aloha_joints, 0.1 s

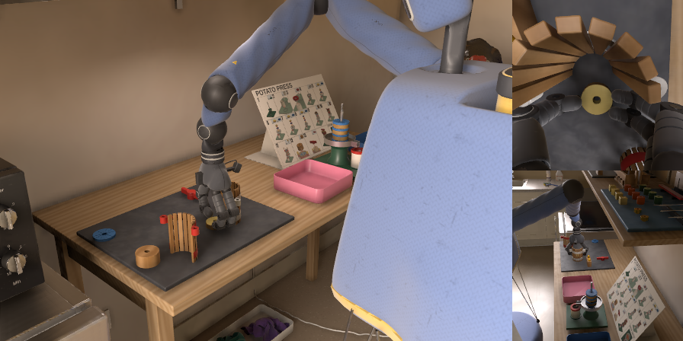R joints 119 2 -117 114 -55 17 28, 580 151 25, 0 0 -100, -99 14 0, 43, tips 0 -35 159, 15 30 160, -15 29 160. Torso joints 560. Base. Camera -376 844 645, 70 -61 -37, -66 -75 0
[2.082, 0.031, -2.049, 1.989, -0.961, 0.290, 0.494, 0.28, 0.000, -0.035, 0.159, 0.015, 0.030, 0.160, -0.015, 0.029, 0.160, 0.560, 0.000, 0.000, 0.000]

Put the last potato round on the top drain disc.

[2.085, 0.031, -2.046, 1.987, -0.963, 0.295, 0.494, 0.18, 0.000, -0.030, 0.158, 0.015, 0.026, 0.159, -0.015, 0.027, 0.159, 0.560, 0.000, 0.000, 0.000]
